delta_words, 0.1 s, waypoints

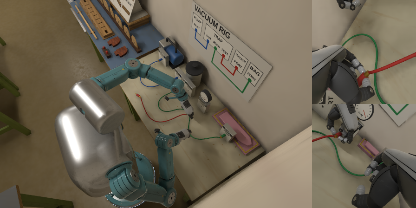R 86 1086 386, 10 99 6, 86 -12 49, 14, tips 17 26 106, 17 68 108, 6 43 74. L 138 1136 566, 17 98 10, -50 0 86, 4, tips 18 -33 107, 19 -59 108, 7 -45 66. Base. Camera 1179, -5 87 49, 100 6 0

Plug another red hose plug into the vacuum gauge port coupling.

R away 1 ccw 1 close 1t500500500i501501500m500500499 L right 3 down 1 away 2 tipaway 0 close 4t500498499i501504498m500500499 B500499500
